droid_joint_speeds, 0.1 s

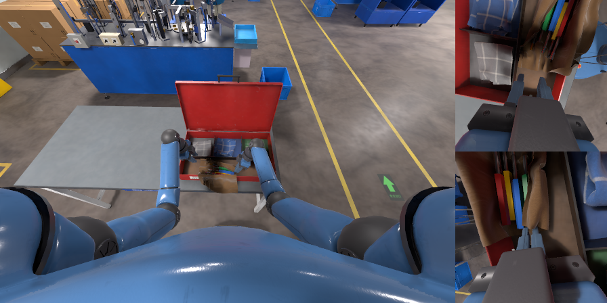R joints -8 18 67 25 -93 -74, 495 -59 826, -19 40 -89, 96 -9 -25, 8. L joints 5 12 97 17 -104 -93, 522 187 928, 9 -27 -96, -99 3 -11, 30. Torso joints 759. Base. Head 0 58. Camera 99 0 1671, 53 0 -85, 0 -100 0

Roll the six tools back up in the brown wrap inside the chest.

[-0.03, -0.06, 0.24, -0.19, -0.13, 0.01, 0.87, -0.05, 0.05, -0.11, -0.01, 0.07, 0.03, 0.68, 0.000, 0.000, 0.000, 0.00, 0.00, 0.00]
